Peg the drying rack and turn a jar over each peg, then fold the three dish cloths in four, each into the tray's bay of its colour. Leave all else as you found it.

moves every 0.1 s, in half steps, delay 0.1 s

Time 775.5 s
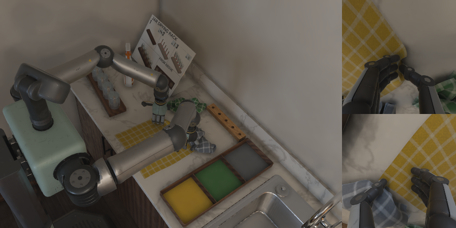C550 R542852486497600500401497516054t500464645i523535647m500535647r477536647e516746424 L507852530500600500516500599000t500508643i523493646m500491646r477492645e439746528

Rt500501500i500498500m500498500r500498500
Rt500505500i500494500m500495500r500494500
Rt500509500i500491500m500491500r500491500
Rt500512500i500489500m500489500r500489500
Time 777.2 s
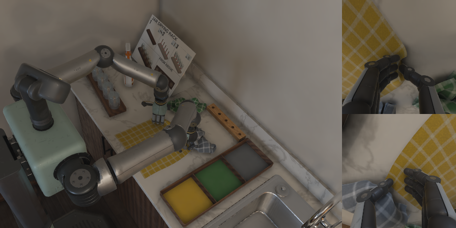C550 R542852486496600501401496516022t500479644i523519646m500518646r477519646e516746423 L507852530500600500516500599000t500508643i523493646m500490646r477492645e439746528

Rt500498501
Rt500497502
Rt500497502
Rt500497502m500501500
Rt500496502
R499504497
hold
R497504496500500500500t500495501
R497506496499500497500
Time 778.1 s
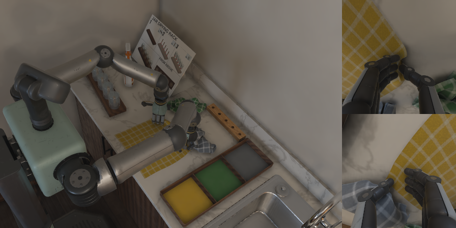C550 R542852486496600501401496516023t500480645i523520646m500520646r477520646e516746423 L507852530500600500516500599000t500508643i523493646m500490646r477492645e439746528

hold
Rt500495502
R499504497500500500500t500495502
Rt500494502
hold
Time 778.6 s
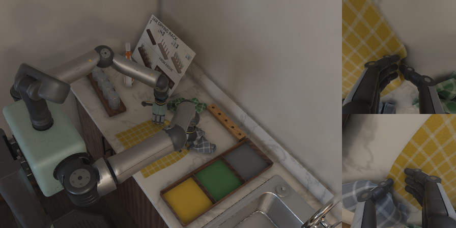C550 R541852486498600501401498516025t500478645i523520646m500520646r477520646e516746424 L507852530500600500516500599000t500508643i523493646m500490646r477492645e439746528

R500506496500500500500
hold
Rt500499501i500499500m500499500r500499500
Rt500504500i500496500m500495500r500495500
Rt500505500
Rt500505500i500496500m500495500
R495504497t500505500i500496500m500495500r500495500
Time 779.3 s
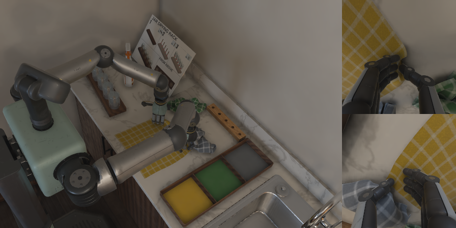C550 R542852486498600501401498516018t500481645i523517646m500517646r477516646e516746423 L507852530500600500516500599000t500508643i523493646m500490646r477492645e439746528

Rt500504500i500496500m500495500r500495500
Rt500504500i500496500m500495500
Rt500504500i500495500m500495500r500495500
Rt500504500i500495500m500495500r500495500
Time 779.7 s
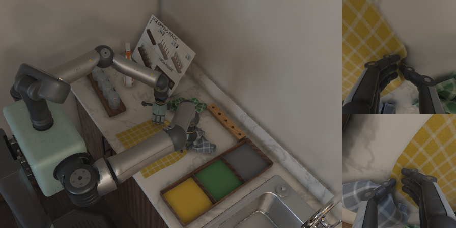C550 R542852486498600501401498516008t500486644i523513646m500511647r477512647e516746423 L507852530500600500516500599000t500508643i523493646m500491646r477492645e439746528

Rt500504500i500495500m500495500r500495500
Rt500504501i500495500m500495500r500495500
Rt500504501i500495500m500495500r500495500
Rt500504501i500495500m500495500r500495500
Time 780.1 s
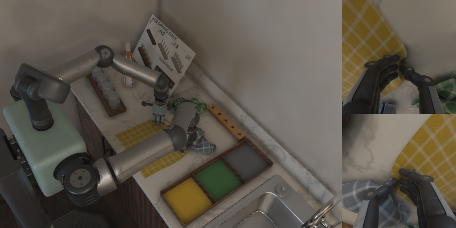C550 R542852486498600501401498516000t500489645i523508647m500506647r477507647e516746423 L507852530500600500516500599000t500508643i523493646m500491646r477492645e439746528

Rt500505500i500494500m500494500r500494500
Rt500506499i500494499
Rt500506499i500494499
Rt500507499
